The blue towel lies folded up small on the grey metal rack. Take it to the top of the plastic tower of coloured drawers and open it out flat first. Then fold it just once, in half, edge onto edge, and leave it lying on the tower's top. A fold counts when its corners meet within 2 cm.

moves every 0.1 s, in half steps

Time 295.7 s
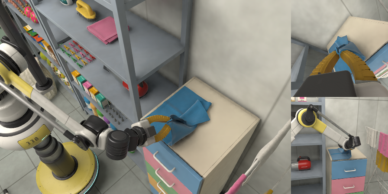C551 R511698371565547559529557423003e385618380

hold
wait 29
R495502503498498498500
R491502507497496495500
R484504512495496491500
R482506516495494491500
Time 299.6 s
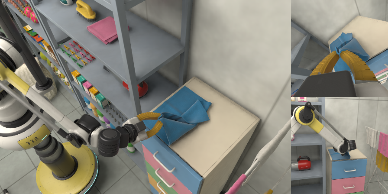C551 R502702379566543562546542422003e382615382

R477522517492490487500
R477526517492490487500
R479526517491490489500
R482526516490490486500
R482528514490488486500
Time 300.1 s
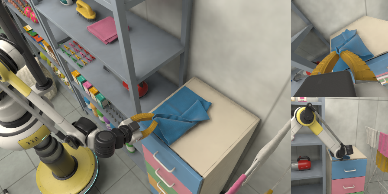C551 R497709383566540564557528423003e383616381

R482530514490488485500
R484530512492490485500
R485526510492490485500
R489522509493492489500
R493518507495494491500
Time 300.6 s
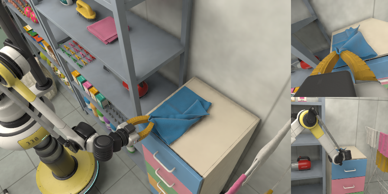C551 R493716386565536567566515427003e386620379

R495512505497494495500
R498506502498496498500
hold
hold
hold
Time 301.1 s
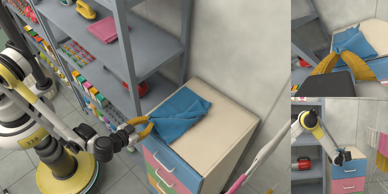C551 R493717386565535568568513428003e387622379

hold
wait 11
R498504502498500498500
R495508503497498494500
R493512507495496491500
R493516507495496489500
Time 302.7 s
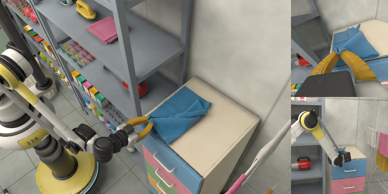C551 R492718387565534568569509429003e388623378

R491518509495494489500
R491516509495494489500
R493514507495496491500
R495508505497496494500
hold
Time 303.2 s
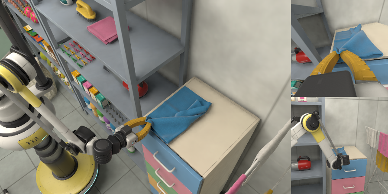C551 R490722389565531569573500431003e390626377

R498502500
R500502500
hold
hold
hold
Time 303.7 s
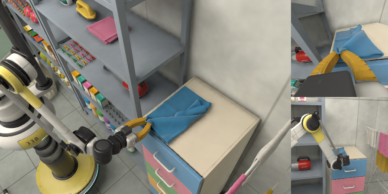C551 R490722389565531569573500432003e390626377

hold
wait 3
R500500500500500500520
hold
hold
hold
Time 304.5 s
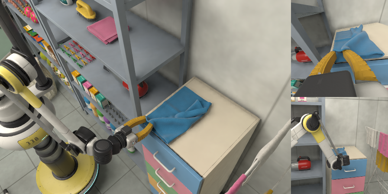C551 R490722389565531569573500432022e390626377

hold
hold
hold
hold
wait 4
R494500497
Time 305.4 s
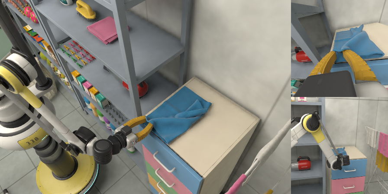C551 R490722389565531569573500432022e390626377

R491500495
R485498490
R481498489
R479498489
R478500487
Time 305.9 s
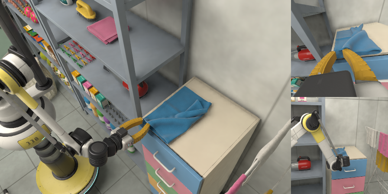C551 R485722387565531569573500431022e388625375

R478500487
R479500489
R481500489
R481500489
R483500492
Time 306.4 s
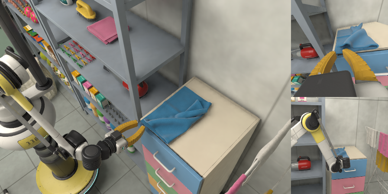C551 R479722384565531569573500431022e386624373

R487500494
hold
R498500498
hold
hold
R504488499496502501503
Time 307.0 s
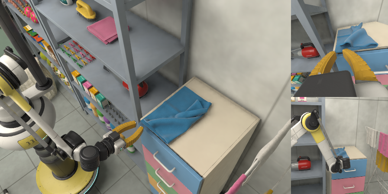C551 R478722383565531569573500432022e385624373

R511476495493502505510
R515462492488504511500
R524452487486504514521
R534446486481506518500
R545444484479508519522
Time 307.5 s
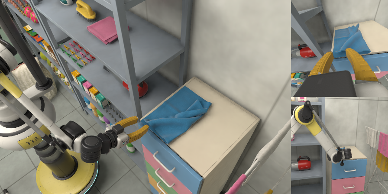C551 R484712380563546563571500430044e379613380

R556448485479508521500
R567452485479508523518
R574456488479510523500
R580460489477510521518
R582470491477510521500
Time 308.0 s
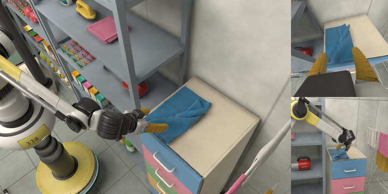C551 R499700377555567550567501426083e378609388

R586480493479510521510
R583492499479510521500
R578502503481510522505
R570506507483508518500
R561506508486506516503
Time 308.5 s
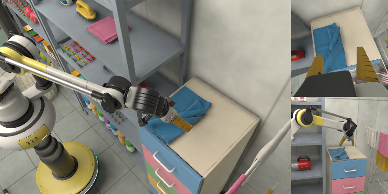C551 R522697376539586531561501421108e393621391

R547508508488506511500
R533508507491504507500
R518506504
R506502501498502500500
hold
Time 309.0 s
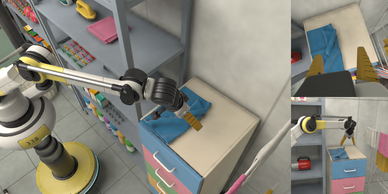C551 R529698377534591525559500419111e400631392

R500500502
hold
hold
R502500500502502500500
R504500501504506501500
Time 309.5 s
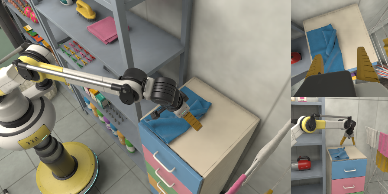C551 R529698378535591525558500419111e400631393

R504500503504510503500
R502500502506514503496
R503500505508518503500
R504500503510522503492
R505502505511526506500
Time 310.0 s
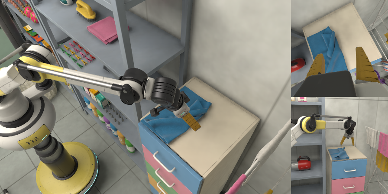C551 R530698378536590525546507411103e400631393

R505502507513528506497
R505502507514530504500
R505500507514530504497
R505498507515530506500
R505500507515530506497
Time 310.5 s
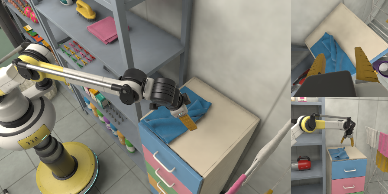C551 R532698380539588527519520404097e400631393

R505502505513530506500
R505500507513528506497
R505500507513530506500
R505502505514530504496
R505500505514530504500
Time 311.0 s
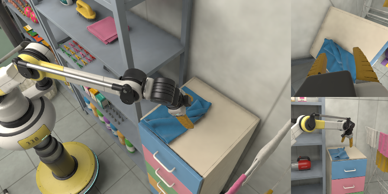C551 R533699382542587527491533406088e400630394

R505500505515530506497
R505502505515528506500
R505502505518528504496
R505500507518528504500
R505502505515528506497
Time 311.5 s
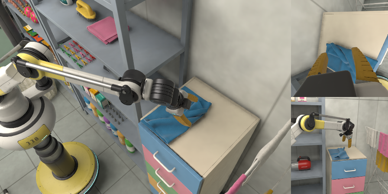C551 R535699383545585528465545418082e399629394

R507502505515528506500
R505502505515530506497
R503502505516530504500
R505502507516528504496
R505502505517528506500
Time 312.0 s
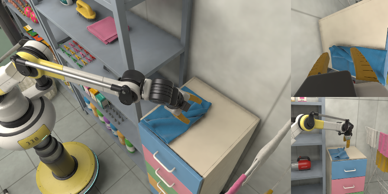C551 R536699385548583528443554438073e399628395

R505502505517530506497
R505502505516528504500
R505502507516528504497
R505502505517528506500
R505502505517528506500
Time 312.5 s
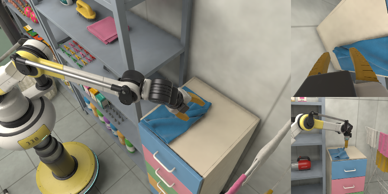C551 R537700386551582527428558461067e399628395

R505502505518528504500
R505504507520528505496
R507504507519528507500
R507504505517526506497
R507502505518526504500
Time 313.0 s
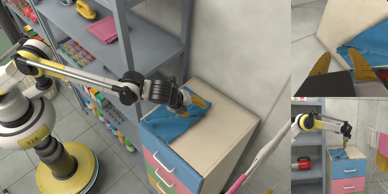C551 R539701387554580528418557494061e399628396

R505502505520528505500
R505504507520528505500
R505504507518526504496
R505502505517526506500
R505502505519528507500
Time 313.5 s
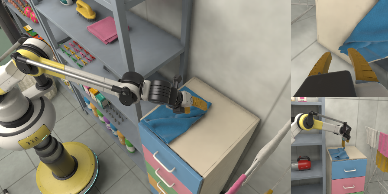C551 R541702389557578527418551525058e399627397

R505504505520528505500
R505504507518526504500
R505504505520526505500
R505504505520526505503
R505504505522526505500
